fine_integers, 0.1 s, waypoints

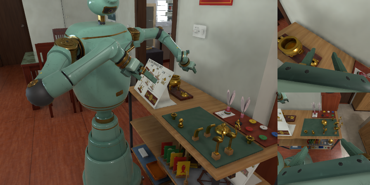R 409 -107 416, 38 61 -69, 92 -35 20, 110. L 317 620 240, 8 74 -67, 99 -12 0, 55. Base. Camera 882 -779 720, -55 73 -41, 80 60 -1
40918,-10664,41588,-21214,-15912,-10598,11000,31654,62007,23972,-18378,-16336,-8176,5529,0,0,0

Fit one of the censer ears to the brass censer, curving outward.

40892,-10686,41524,-21209,-15911,-10625,11000,39875,54429,23972,-22133,-12411,-10125,5529,-44,8,3
